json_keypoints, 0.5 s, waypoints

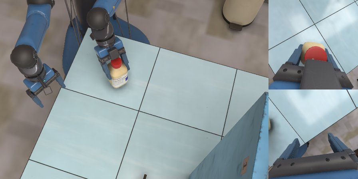R 510 -380 112, 20 9 -98, 33 -94 -2, 94. L 531 -123 102, 53 4 -85, 7 -100 0, 67. Camera 1069 -337 1237, -36 19 -92, 46 89 1
{"right": {"points": [486.0, -390.5, 229.4, 490.8, -326.5, 113.1, 528.5, -434.1, 111.3]}, "left": {"points": [467.4, -127.3, 204.0, 533.5, -166.4, 102.1, 527.8, -79.4, 102.3]}}

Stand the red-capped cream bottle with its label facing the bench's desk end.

{"right": {"points": [485.2, -390.0, 229.8, 490.1, -326.1, 113.5, 527.8, -433.6, 111.8]}, "left": {"points": [480.5, -85.6, 226.2, 518.0, -150.0, 124.5, 555.3, -82.4, 124.8]}}
